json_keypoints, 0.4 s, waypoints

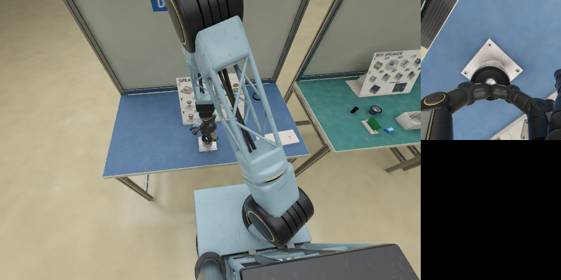R 543 142 78, -2 -2 -100, 79 61 -3, 0, tips 0 -13 158, 30 112 167, 0 7 160, -30 111 167. Base. Camera 9 195 915, 52 -7 -85, -13 -99 0
{"arm": {"points": [545.5, 143.7, 198.0, 534.6, 135.4, 78.3, 550.4, 147.6, 77.7], "thumb": [0.0, -12.8, 157.7], "index": [30.3, 111.7, 166.9], "middle": [0.0, 7.4, 160.0], "ring": [-30.3, 111.2, 167.4]}, "base": [0.0, 0.0, 0.000]}

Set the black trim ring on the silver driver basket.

{"arm": {"points": [578.5, 13.8, 235.0, 560.7, 0.1, 115.6, 590.4, 23.2, 114.5], "thumb": [0.0, -21.8, 157.7], "index": [30.3, 123.7, 156.9], "middle": [0.0, 19.4, 160.0], "ring": [-30.3, 124.3, 157.4]}, "base": [0.1, 0.0, 0.000]}
